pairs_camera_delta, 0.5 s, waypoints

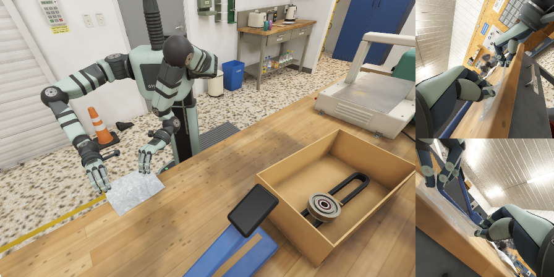R -320 156 606, 50 85 -16, 30 -35 -89, 0, tips 12 30 106, 17 43 106, 4 42 107, -10 39 103. L -223 108 657, -21 98 0, 32 7 94, 0, tips 14 -32 106, 19 -43 106, 4 -42 106, -10 -38 102. Camera 522, -5 -78 -62

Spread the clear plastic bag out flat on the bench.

R: position x=-5 y=-30 z=-16 rotation rx=+10.4 ry=-5.0 rz=+5.6 grip=+1 thumb thumb_x=+2 thumb_y=+20 thumb_z=-7 index index_x=+0 index_y=-12 index_z=-5 middle middle_x=+0 middle_y=-7 middle_z=-4 | L: position x=-2 y=-25 z=-14 rotation rx=+8.9 ry=+2.8 rz=-2.8 thumb thumb_x=-1 thumb_y=-18 thumb_z=-6 index index_x=-2 index_y=+10 index_z=-4 middle middle_x=+1 middle_y=+5 middle_z=-2 ring ring_x=+0 ring_y=+0 ring_z=+0
